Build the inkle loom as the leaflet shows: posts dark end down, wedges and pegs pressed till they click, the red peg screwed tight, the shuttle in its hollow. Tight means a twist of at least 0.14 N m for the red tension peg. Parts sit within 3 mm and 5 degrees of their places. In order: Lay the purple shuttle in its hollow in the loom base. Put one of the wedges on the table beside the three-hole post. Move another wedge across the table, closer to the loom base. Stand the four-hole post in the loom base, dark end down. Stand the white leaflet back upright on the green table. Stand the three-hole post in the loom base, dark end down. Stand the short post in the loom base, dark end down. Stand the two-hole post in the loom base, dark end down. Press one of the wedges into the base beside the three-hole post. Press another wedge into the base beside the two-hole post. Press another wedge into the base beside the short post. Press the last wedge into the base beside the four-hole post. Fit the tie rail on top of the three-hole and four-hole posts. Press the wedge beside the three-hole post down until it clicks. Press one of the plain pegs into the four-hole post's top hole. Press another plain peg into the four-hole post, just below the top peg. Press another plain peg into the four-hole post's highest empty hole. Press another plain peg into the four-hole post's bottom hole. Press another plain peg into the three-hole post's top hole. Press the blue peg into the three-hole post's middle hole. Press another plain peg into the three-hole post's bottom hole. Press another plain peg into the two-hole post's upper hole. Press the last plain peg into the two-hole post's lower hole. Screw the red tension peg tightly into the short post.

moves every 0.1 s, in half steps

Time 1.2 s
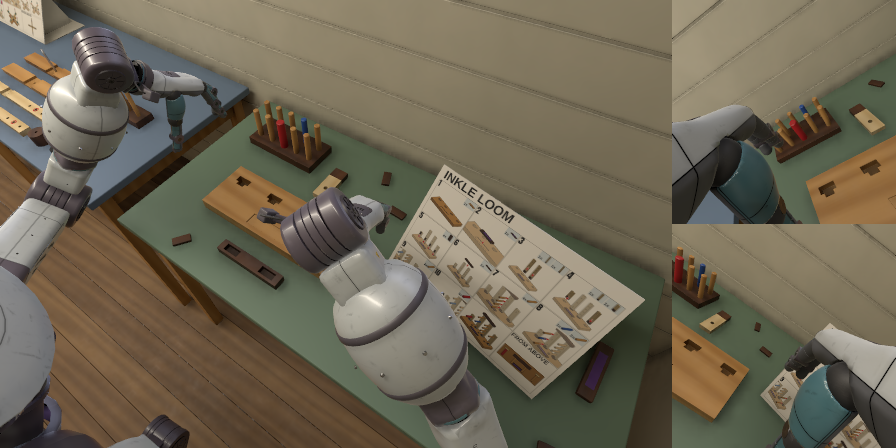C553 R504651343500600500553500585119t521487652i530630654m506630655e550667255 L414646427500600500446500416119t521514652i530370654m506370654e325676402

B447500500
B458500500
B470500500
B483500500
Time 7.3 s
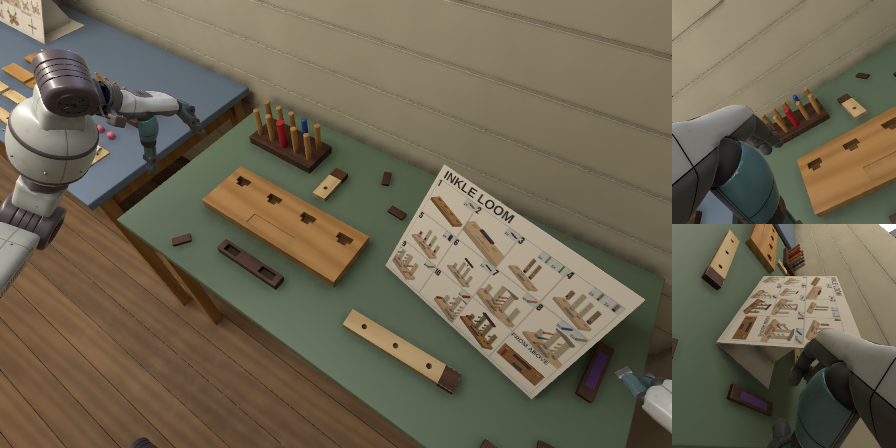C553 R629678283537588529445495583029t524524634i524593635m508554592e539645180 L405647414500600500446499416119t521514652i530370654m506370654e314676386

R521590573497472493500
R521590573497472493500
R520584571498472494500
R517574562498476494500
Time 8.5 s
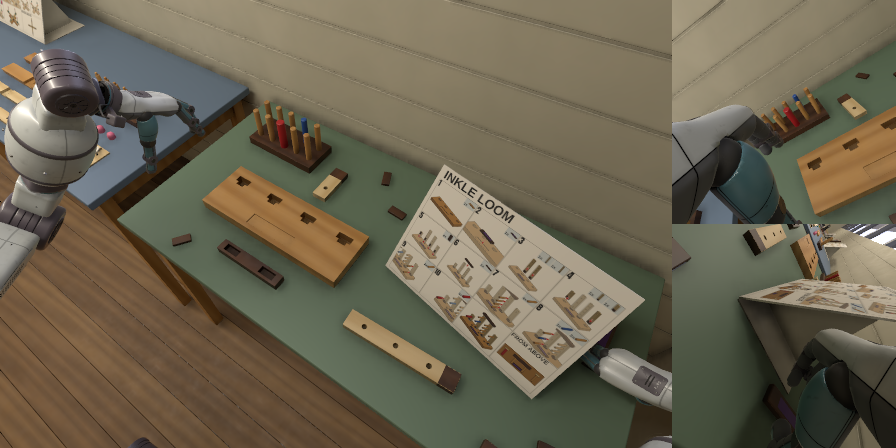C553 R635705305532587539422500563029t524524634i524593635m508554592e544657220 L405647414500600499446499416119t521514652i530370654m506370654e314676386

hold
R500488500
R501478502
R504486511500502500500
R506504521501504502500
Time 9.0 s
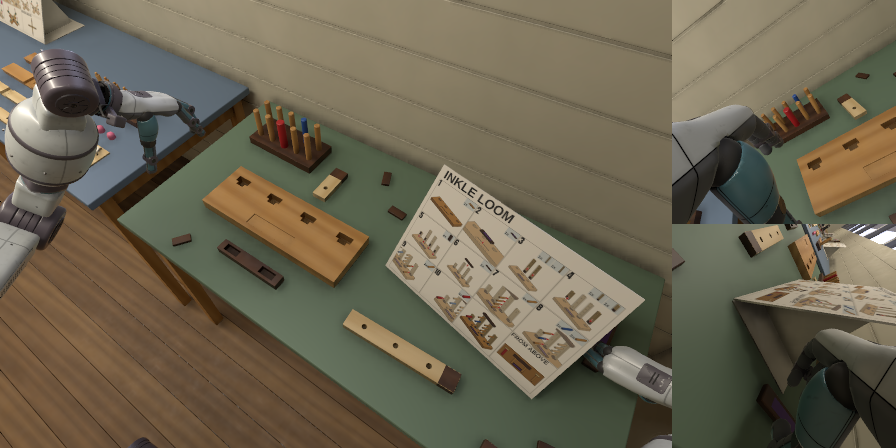C553 R635702306532586539423500563029t524524634i524593635m508554592e544656220 L405647413500600499446499416119t521514652i530370654m506370654e314676386

R505518526
R505516519500502500500
hold
hold
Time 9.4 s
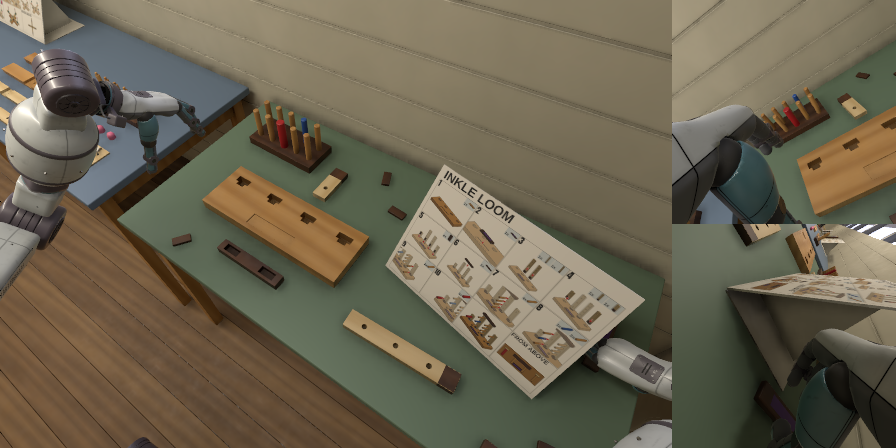C553 R636705310532587538424500565029t524524634i524593635m508554592e544656226 L406647414499600499446499416119t521514652i530370654m506370654e314676386

hold
hold
R498510505
R495516510
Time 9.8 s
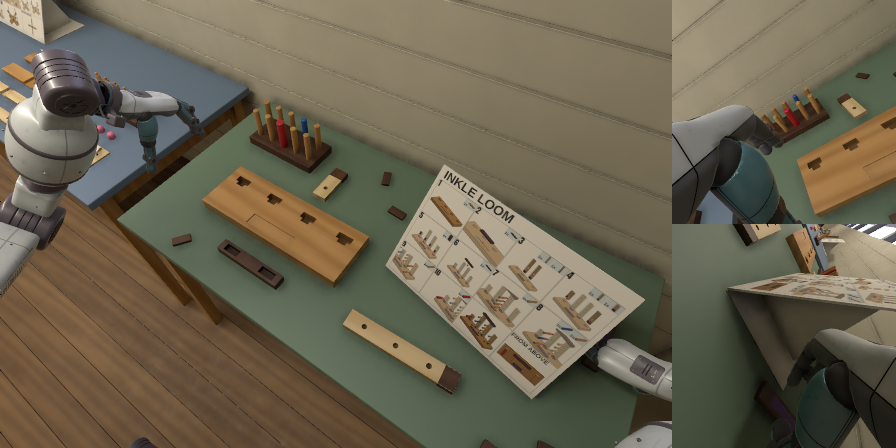C553 R636705310532587538424500565029t524524634i524593635m508554592e544656225 L405647414500600499446499416119t521514652i530370654m506370654e314676386

R492522514500502500500
R492522514499502498500
R492524514
R494520513
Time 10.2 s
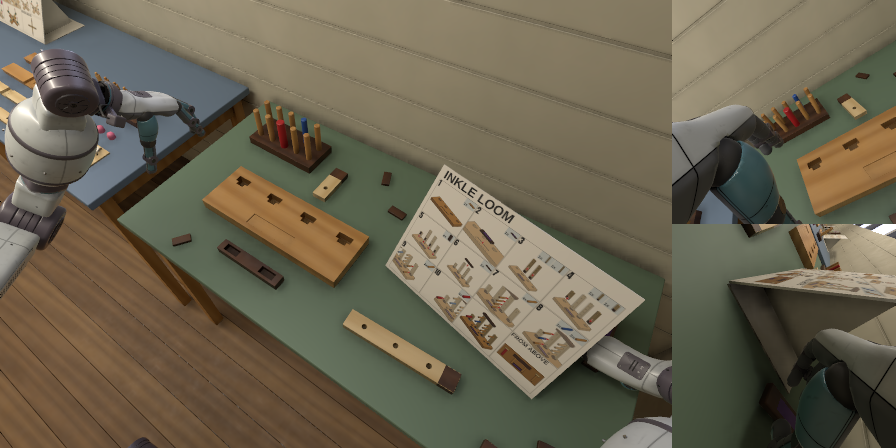C553 R635709312533587537424501565029t524524634i524593635m508554592e543659225 L405647414500600499446499416119t521514652i530370654m506370654e314676386

R497514510500500500500
hold
hold
hold
hold
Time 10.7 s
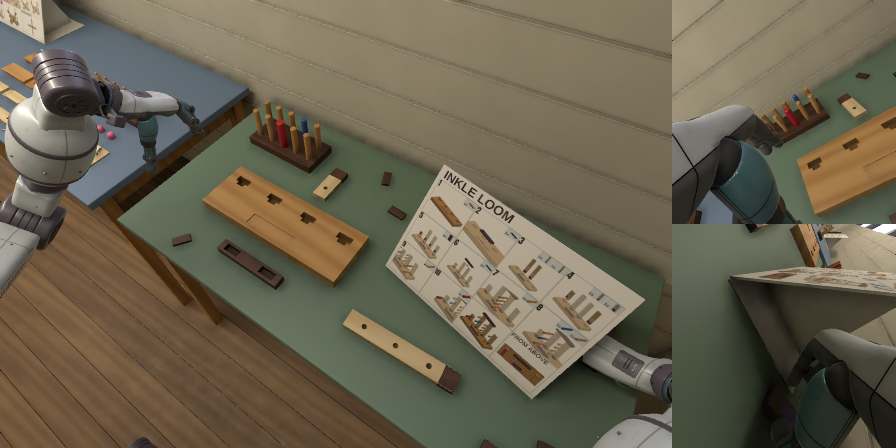C553 R634711313533587537424501565029t524524634i524593635m508554592e543660226 L405647414500600499446499416119t521514652i530370654m506370654e314676386

R497504499
R497508499
R499510498
R500510500
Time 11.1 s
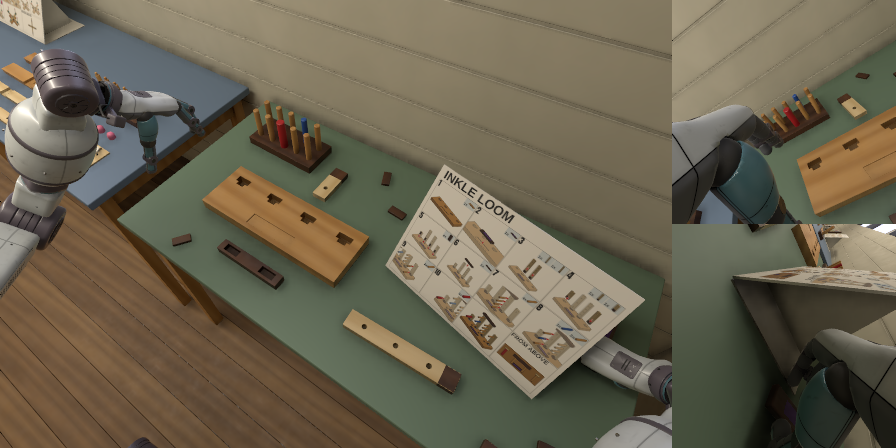C553 R634713313533587537424501565029t524524634i524593635m508554592e543661225 L405647414500600499446499416119t521514652i530370654m506370654e314676386

R500508500
R500508500
R500500500
hold
hold
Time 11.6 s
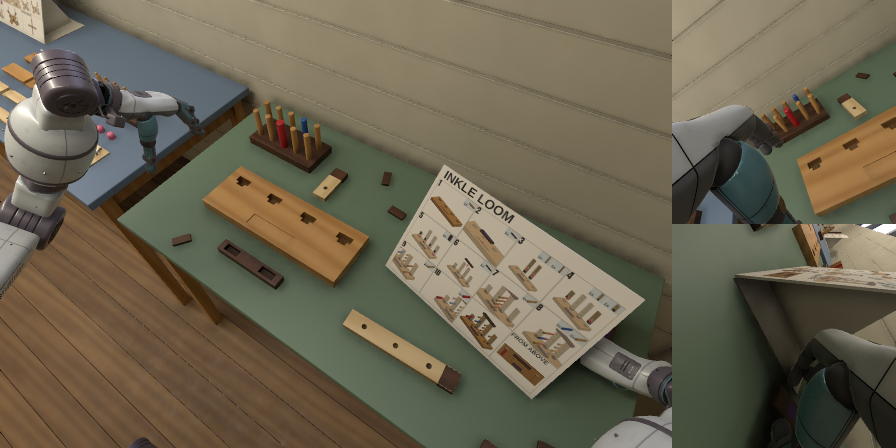C553 R634713313533587537424501565029t524524634i524593635m508554592e543661225 L405647414500600499446499416119t521514652i530370654m506370654e314676386

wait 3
R500498500
hold
R500496500
R500498500
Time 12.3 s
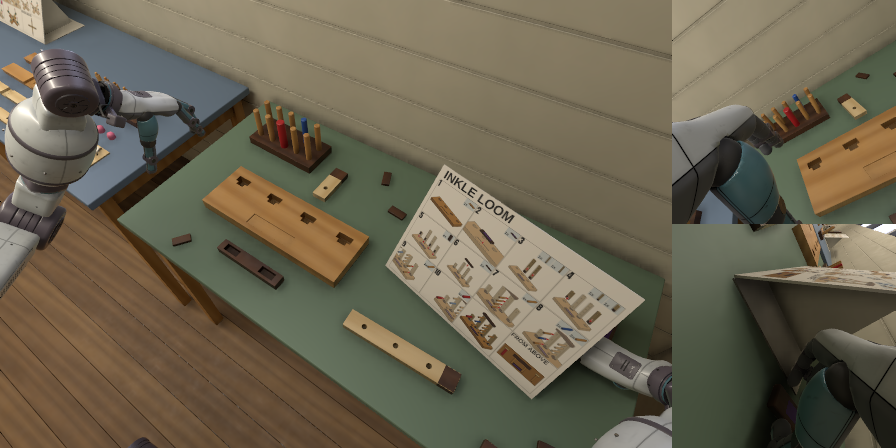C553 R634713313533587537424501565029t524524634i524593635m508554592e543661225 L405647414500600499446499416119t521514652i530370654m506370654e314676386

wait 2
Rt500501500i500498500
Rt500505500i501495500
hold
Ri501495500
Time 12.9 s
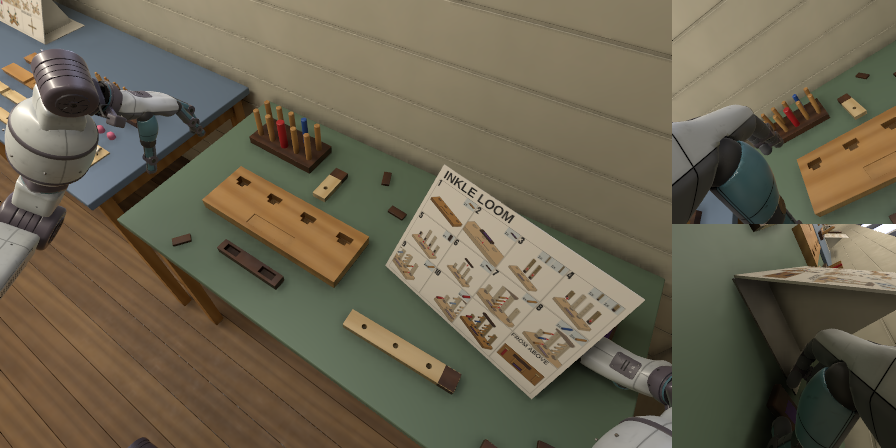C553 R634713313533587537424501565024t524527634i525589635m508554592e543661225 L405647414500600499446499416119t521514652i530370654m506370654e314676386

Rt500504500i500495500
Ri500495500
Ri500495500
Rt500503500i501495500
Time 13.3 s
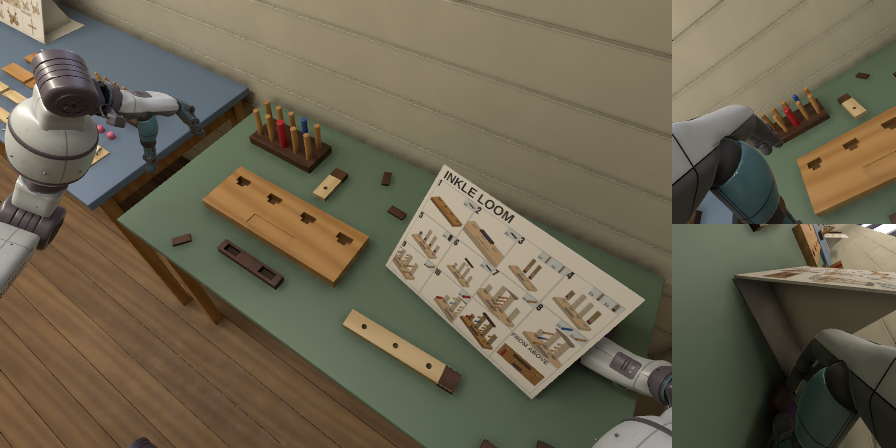C553 R634713313533587537424501565017t524531634i526583635m508554592e543661225 L405647414500600499446499416119t521514652i530370654m506370654e314676386

Ri501495500
Ri500498500
Rt500503498i500496498m500500499
Rt501508496i501491496m500500496
Rt501513495i502487494
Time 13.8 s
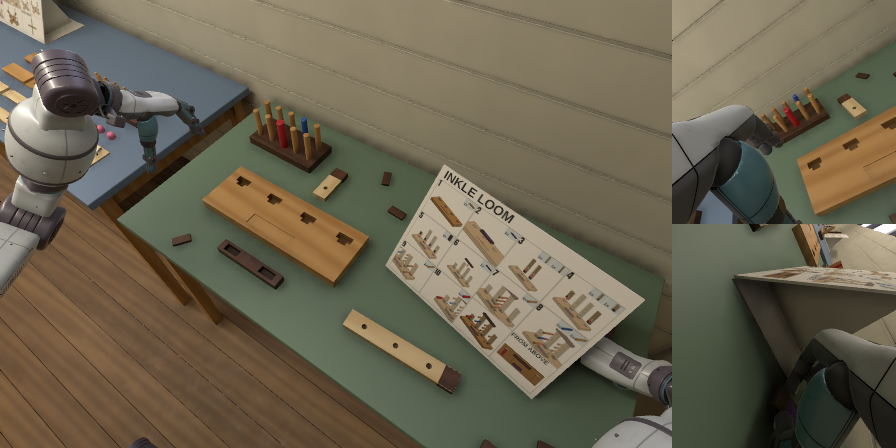C553 R634713313533587537424501565013t524533633i526580635m508554591e543661225 L405647414500600499446499416119t521514652i530370654m506370654e314676386

Rm500500496
Rt501514495i502486494m500500496
Rm500500496
Rm500500496
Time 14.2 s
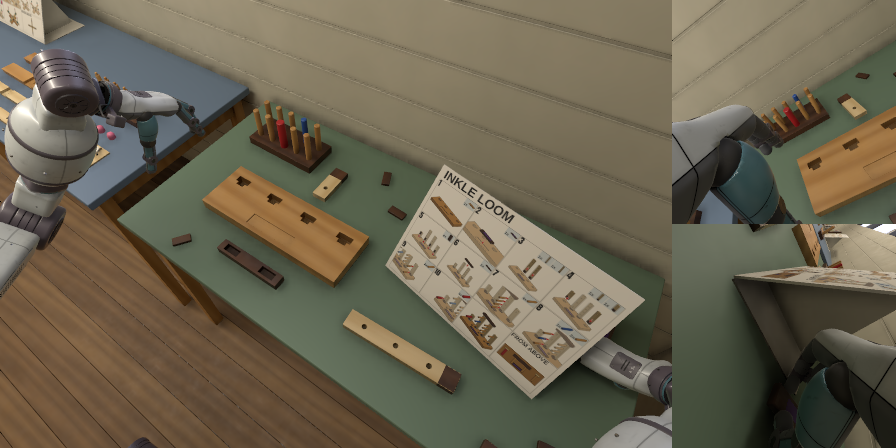C553 R634713313533587537424501565013t524533634i526580635m509555586e543661225 L405647414500600499446499416119t521514652i530370654m506370654e314676386

Rm500500496
R503492497
R508474488m500500496
R515450477500502500500
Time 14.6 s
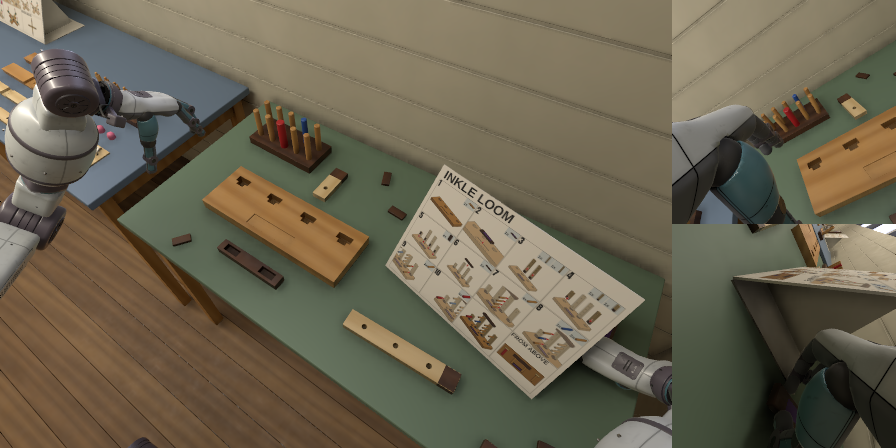C553 R635711312533587537424501565013t524533634i526580635m509555582e543660225 L406647414500600499446499416119t521514652i530370654m506370654e314676386

R521432464498508501500
R526418454496514500500i503486494m500501498
R528408449496522500500
R528406445496526500500
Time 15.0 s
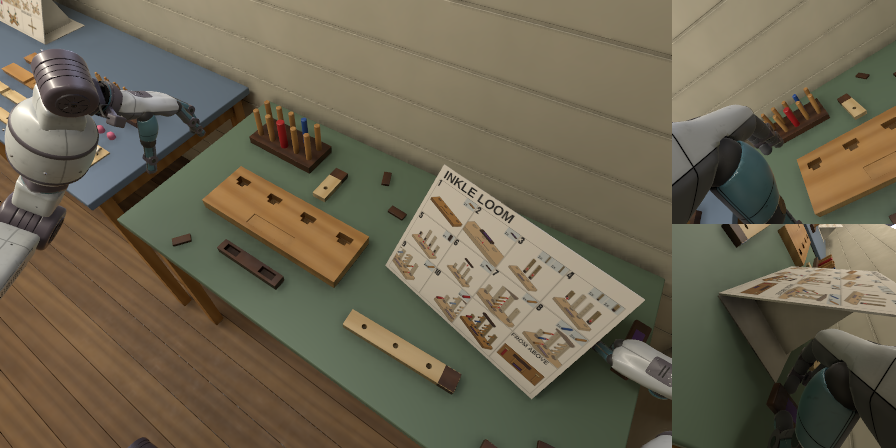C553 R640696304537587532431502572013t524533634i527580635m509555579e544654219 L405647414500600499446499416119t521514652i530370654m506370654e314676386

R528404443496530500500e504460441
R517404442493532498500e499460430
R502404444492534496500e493466413
R477408449493534494500e489472395
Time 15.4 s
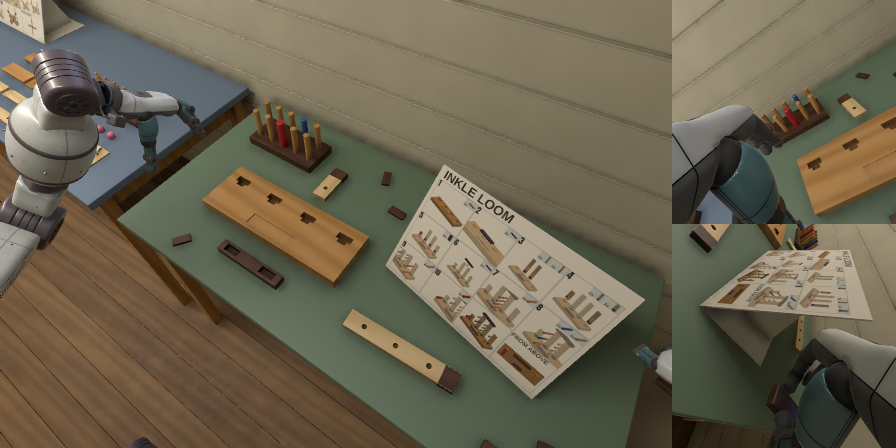C553 R643677292543588519448507585013t524533634i527579636m509556578e545646205 L406647414500600499446499416119t521514652i530370654m506370654e314676386

R447416456495534493500
R422428467495530491500
R405440476496528491500
R396452485497524493500
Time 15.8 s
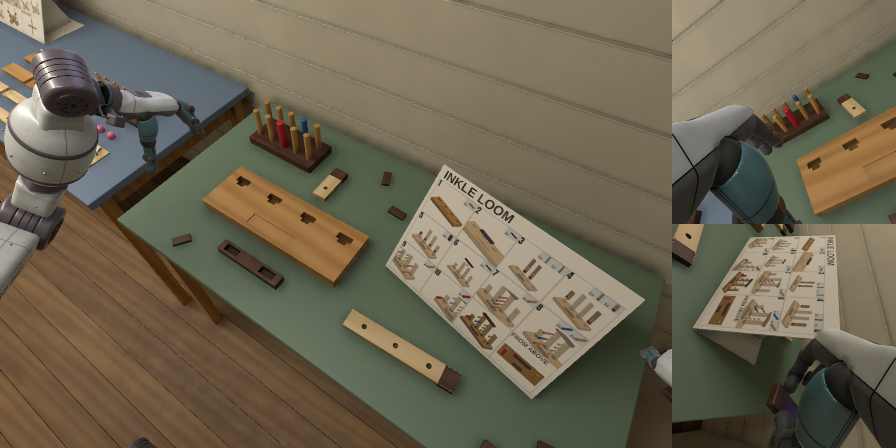C553 R630661284552585505469513594013t524533634i527579636m509556578e540641182 L405647413500600499446499416119t521514652i530370654m506370654e314676386

R391460489497522493500
R389468495497518493500
R389470499499516492500
R388472504500512494500
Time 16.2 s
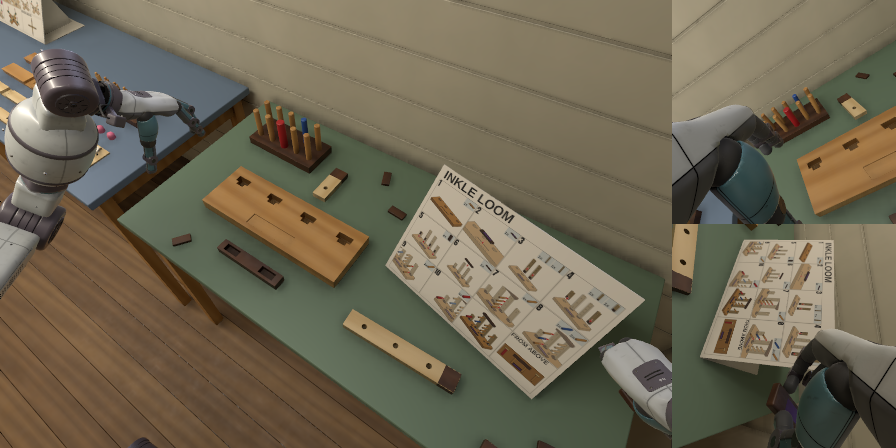C553 R608654283558582496484516597013t524533634i527579636m509556578e534636167 L405647414500600499446499416119t521514652i530370654m506370654e314676386

R388472508500510494500
R389474516500506496500
R391472522501500497500
R395474533504492500500
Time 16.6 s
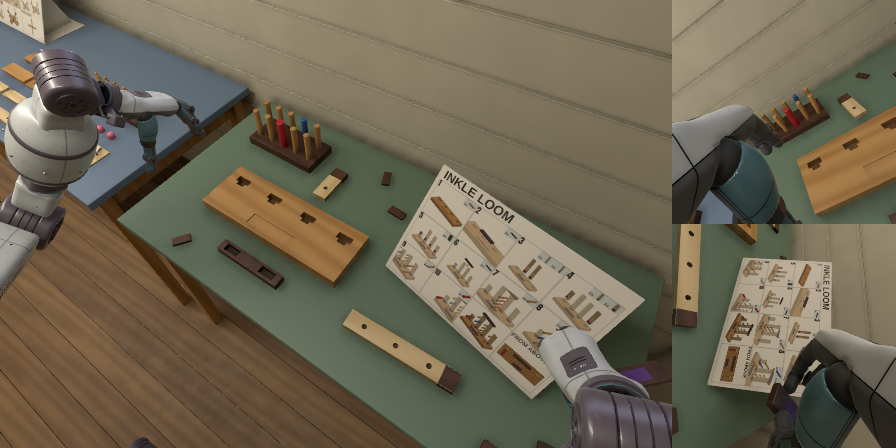C553 R586648285561579494489516598013t524533634i527579636m509556578e531633161 L405647414500600499446499416119t521514652i530370654m506370654e314676386

R404472545505482502500
R416476555508472505500t502514494
R433478561509466507500
R450484561510462509500
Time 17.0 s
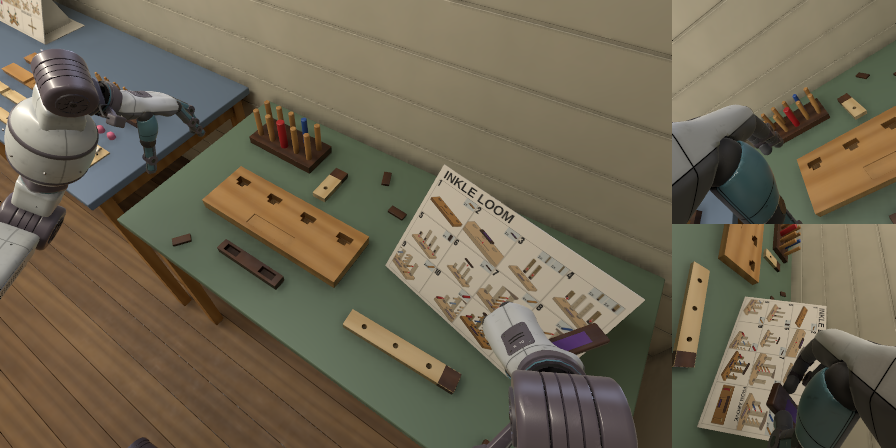C553 R570644294560580505476512596013t524533634i527579636m509556578e533634164 L405647414500600499446499416119t521514652i530370654m506370654e314676386

R465486560511460511500
R475488559512460510500e516508530
R481490556512462510500e517506534
R481490556512462508500
